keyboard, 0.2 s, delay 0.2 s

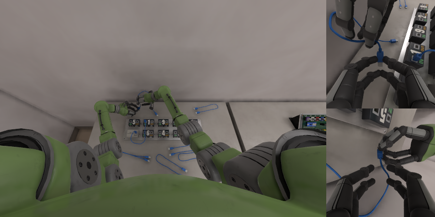R -176 721 468, -74 66 13, -67 -70 -24, 27, tips 19 -21 147, 18 21 146, -18 21 146, -18 -21 147. L -215 763 416, 65 69 31, 39 5 -92, 8, tips 19 11 146, 18 -14 146, -18 -5 145, -18 4 145. Base. Head 0 60. Camera 847, 0 87 49, 100 0 0

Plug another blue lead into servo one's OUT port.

R> x1 L> x8
